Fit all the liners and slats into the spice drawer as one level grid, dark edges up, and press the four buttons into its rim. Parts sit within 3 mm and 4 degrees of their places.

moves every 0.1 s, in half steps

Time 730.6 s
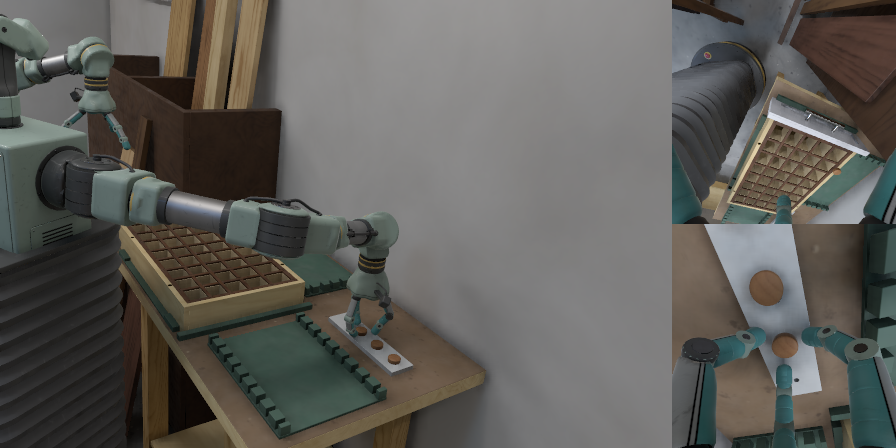C522 R534672535500600500402500518042t500471647i525514647m474515646e486597485 L346612643500600500499500600142t500609627i595445629m405445629e279577641

R496498499
R497498497
hold
R496498499
hold
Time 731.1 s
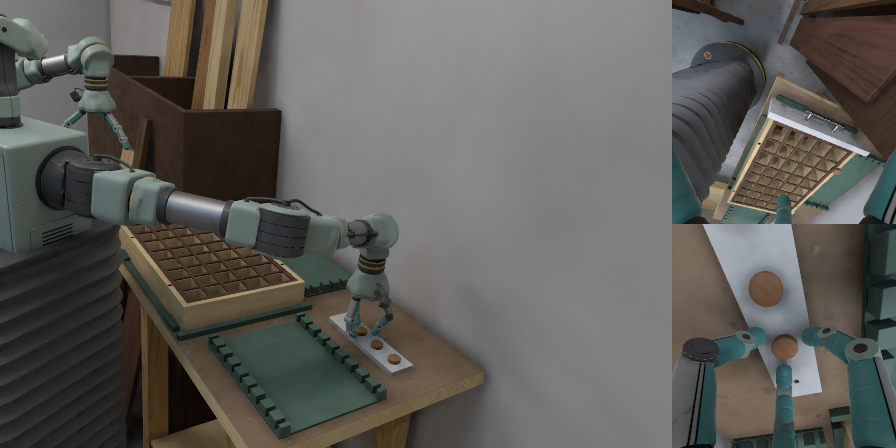C522 R534673535500600500402500518042t500471647i525514647m474515646e486598485 L346612643500600500499500600142t500609627i595445629m405445629e279577641

hold
hold
Rt500504500i496498500m503498500
Rt500505500i495498500m504497500
Rt500505500i495498500
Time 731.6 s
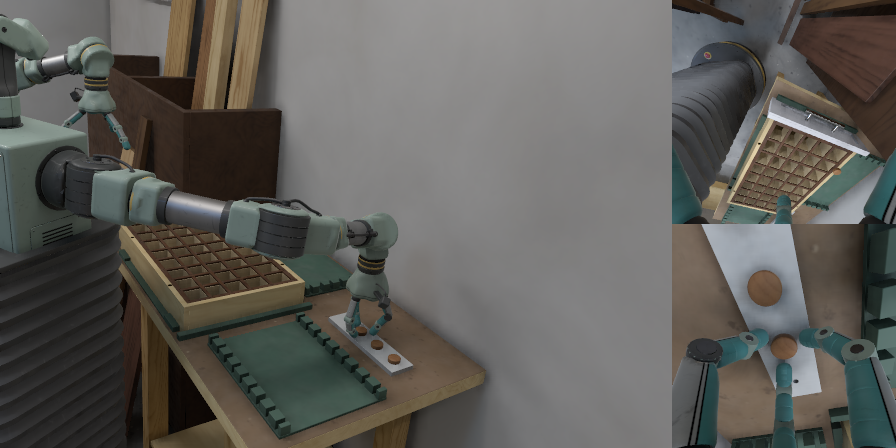C522 R534673535500600500402500518035t500475647i521512647m477513646e486598485 L346612643500600500499500600142t500609627i595445629m405445629e279577641

Rt500505500i495497500m504498500
Rt500505500i495497500m504498500
Rt500505500i495497500m504498500
Rt500505500i495497500m504498500
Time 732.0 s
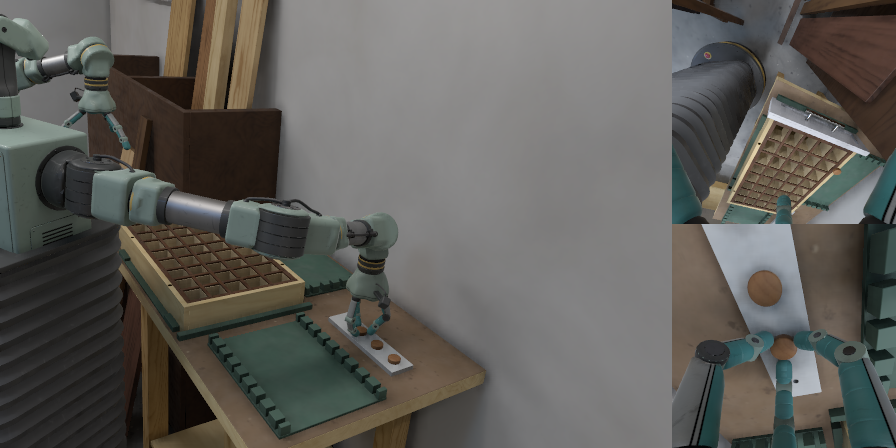C522 R534673535500600500402500518025t500480647i517510647m481511647e486598485 L346612643500600500499500600142t500609627i595445629m405445629e279577641

Rt500500499i499499500m502499500
Rt500507497i491495495m508495496
Rt500513494i483490490m516491492
Rt500518491i478487485m521487487
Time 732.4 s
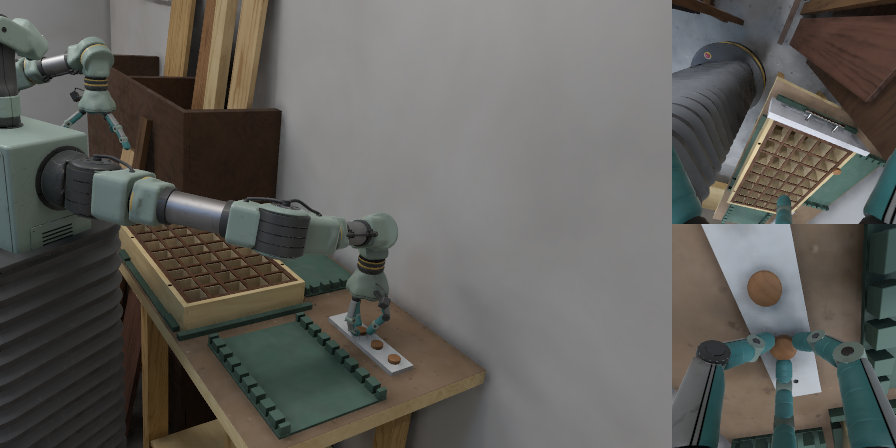C522 R534673535500600500402500518023t500481646i515509647m482510646e486598485 L346612643500600500499500600142t500609627i595445629m405445629e279577641

Rt500515493i482489489m518490490
Rt500512495i485491492m514492493
hold
hold
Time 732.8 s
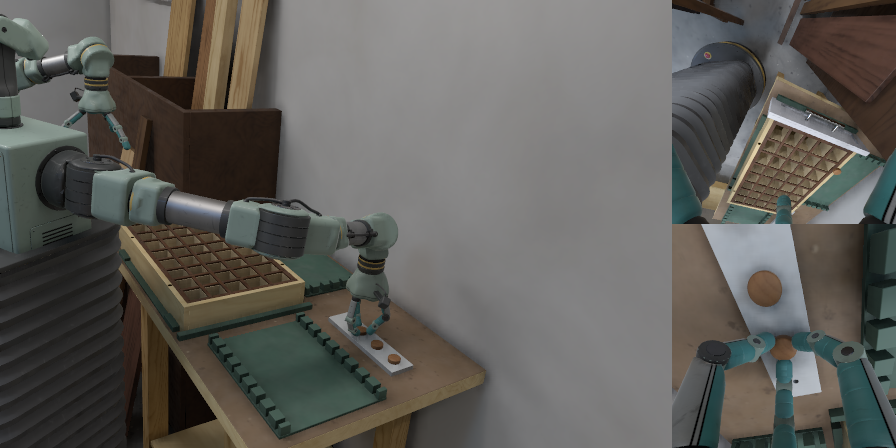C522 R534673535500600500402500518022t500481646i515509646m482510646e486598485 L346612643500600500499500600142t500609627i595445629m405445629e279577641

R497494500i485492492
R499492499
R499488499
R499484499
R499482499
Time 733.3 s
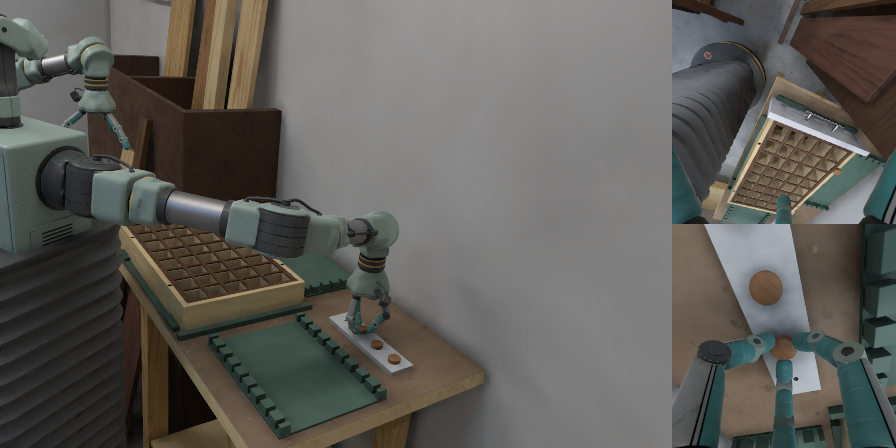C522 R534671535499600500402499518022t500481646i515509646m482511646e486597485 L346612643500600500499500600142t500609627i595445629m405445629e279577641

R497482500
R496482499
R496482499m514491492
R496482499
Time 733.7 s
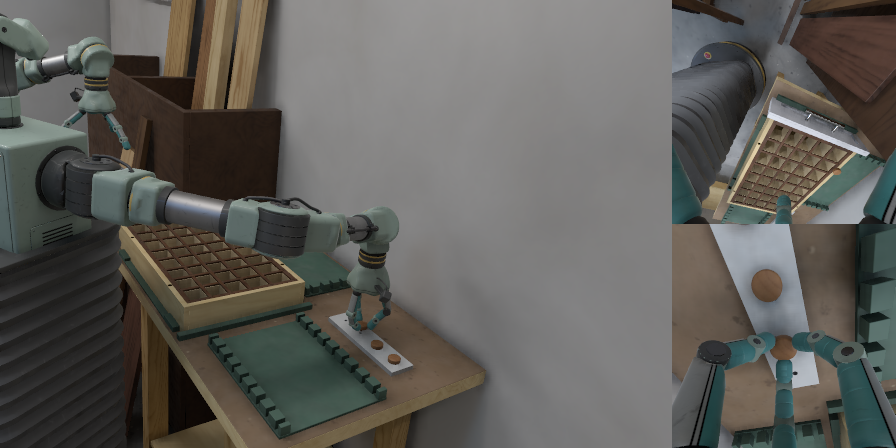C522 R534669535500600500402500518022t500481646i515509646m482510646e485597484 L346612643500600500499500600142t500609627i595445629m405445629e279577641

R496484499
R496488499
R497490497
hold
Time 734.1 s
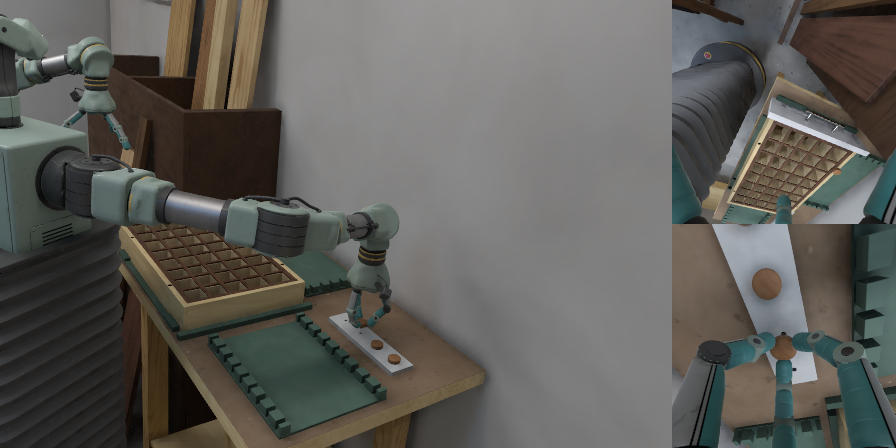C522 R533667535500600500402499518022t500481646i515509646m482510646e485596484 L346612643500600500499500600142t500609627i595445629m405445629e279577641

hold
hold
R499486499
R499472499
R497452500e501484504
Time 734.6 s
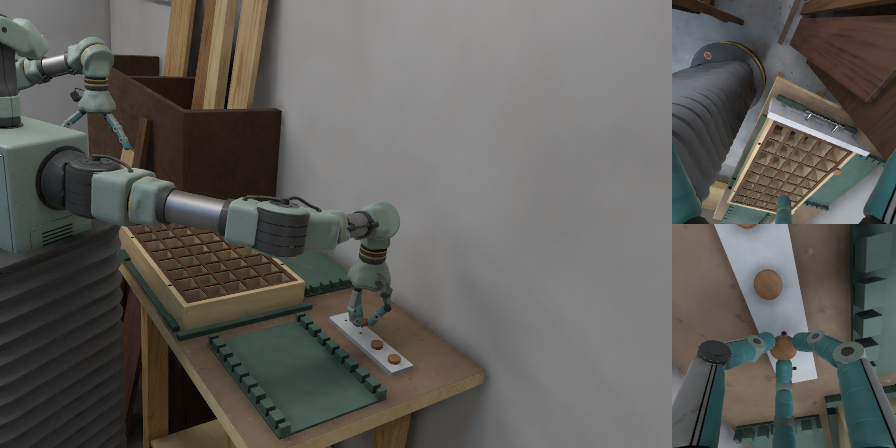C522 R534667535500600500402500518022t500481646i515509646m482510646e485596484 L346612643500600500499500600142t500609627i595445629m405445629e279577641

R493436504
R482424516
R468422530
R449432545
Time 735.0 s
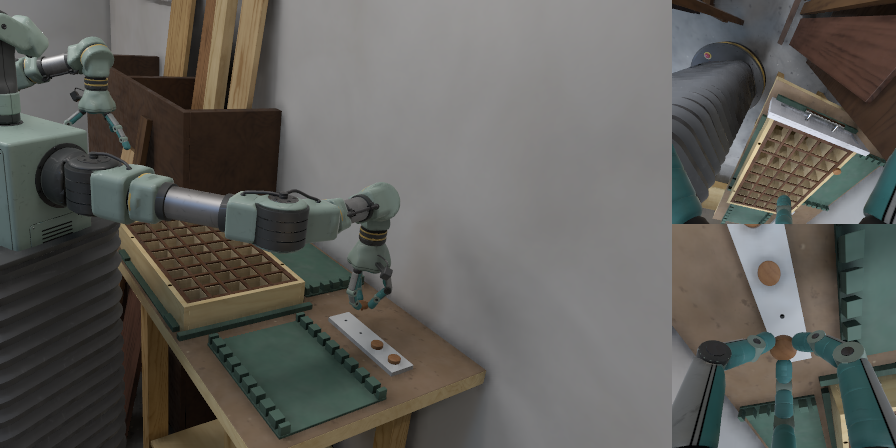C522 R532655537500600501402500518022t500481646i515509646m482510646e485593483 L346612643500600500499500600142t500609627i595445629m405445629e279576641

R438448557
R431462564
R428468564
R428470564i486491492
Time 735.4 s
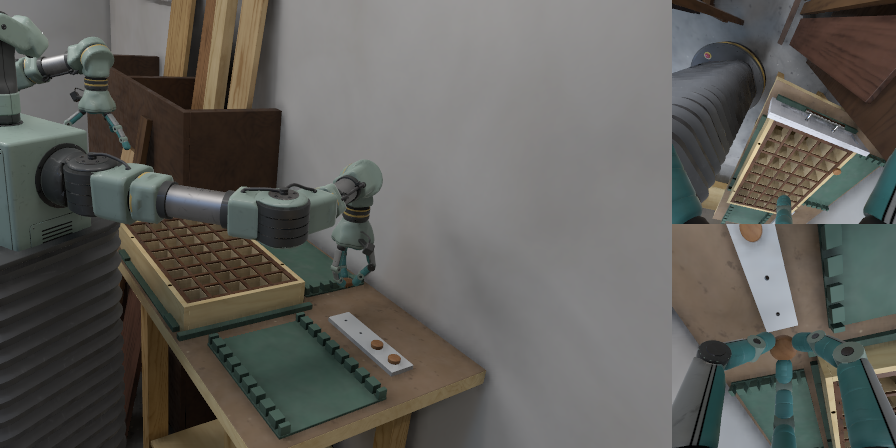C522 R521647547500600500402500518022t500481646i515509646m482510646e486591485 L346612643500600500499500600142t500609627i595445629m405445629e279576641

R425474564
R425482564
R420488564e507490544
R420494567
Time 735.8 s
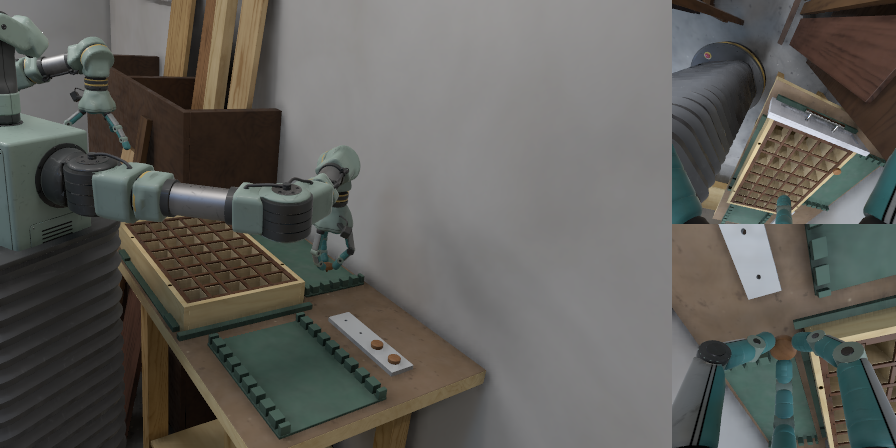C522 R509644558500600500402500518022t500481646i515509646m482510646e487591491 L346612643500600500499500600142t500609627i595445629m405445629e279576641

R420496569
R421498571
R422496569
R424496568
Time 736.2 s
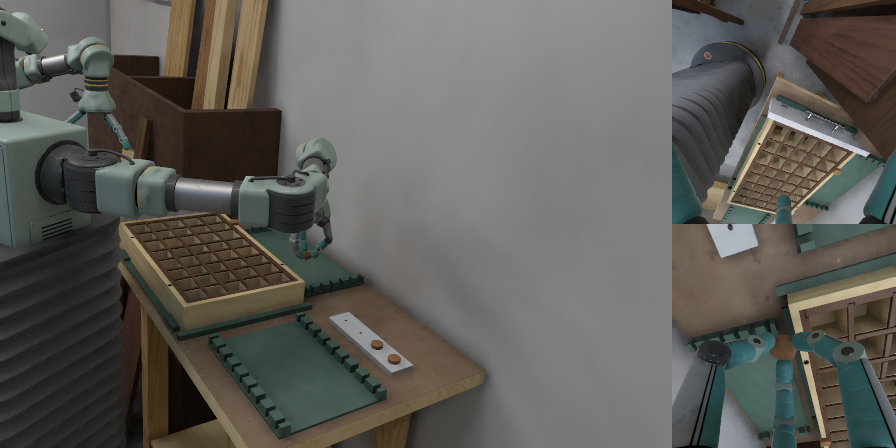C522 R496644570500600500402500518022t500481646i515509646m482510646e488590500 L346612643500600500499500600142t500609627i595445629m405445629e279576641

R424500565500500500500e500498571
R431512558
R444524548
R462532530
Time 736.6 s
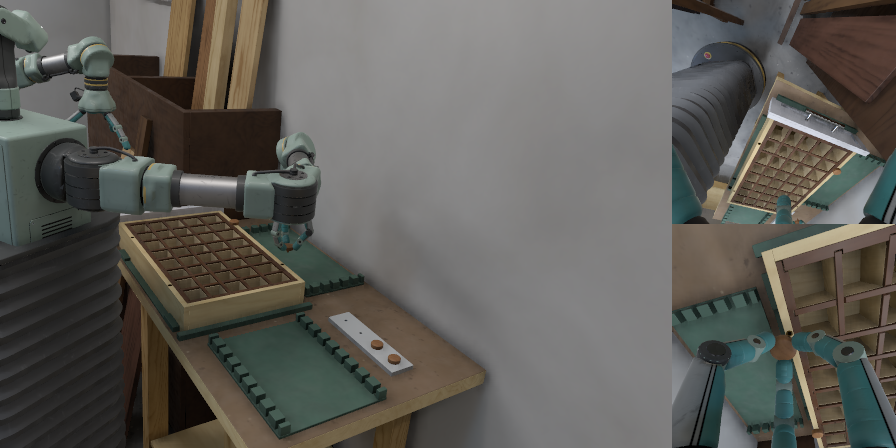C522 R485646581500600500402500518022t500481646i515509646m482510646e488590510 L346612643500600500499500600142t500609627i595445629m405445629e279575641

R480530514
R493518504
Rt500512494i486492493m513490493
hold
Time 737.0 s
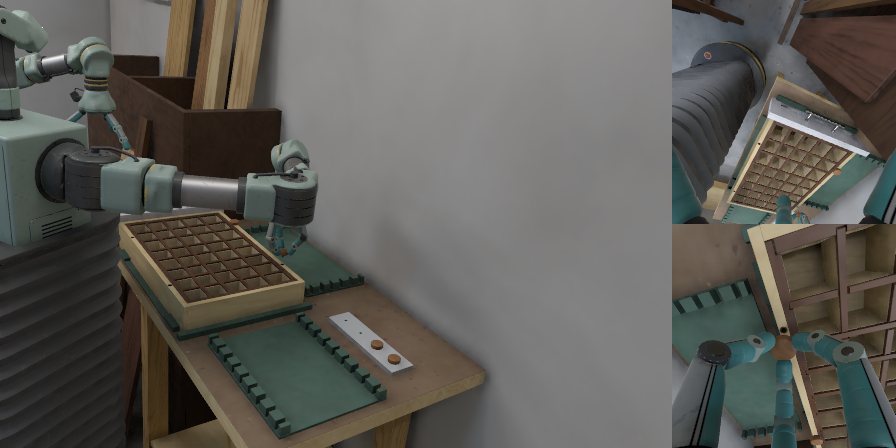C522 R483650583500600500402500518022t500481646i515509646m482510646e488592513 L346612643500600500499500600142t500609627i595445629m405445629e279576641

hold
hold
hold
R497498497
R499500496
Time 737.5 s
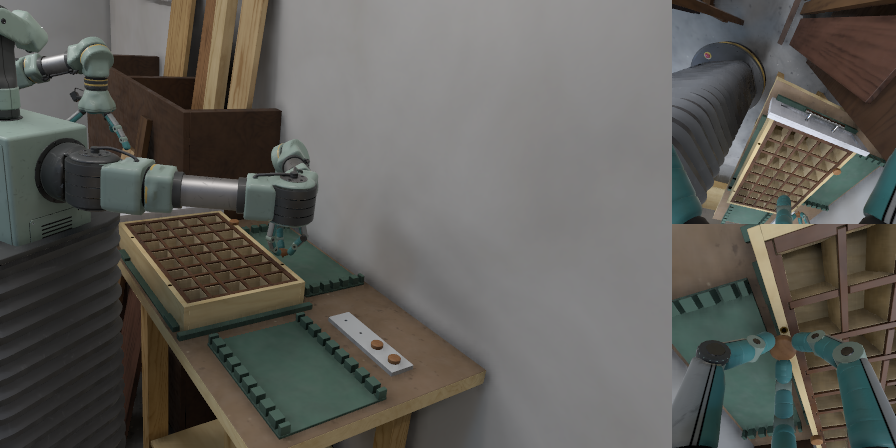C522 R483651583500600500402500518022t500481646i515509646m482510646e488592512 L346612643500600500499500600142t500609627i595445629m405445629e279576641

R499502496
R499502496
R499504496
R497504494
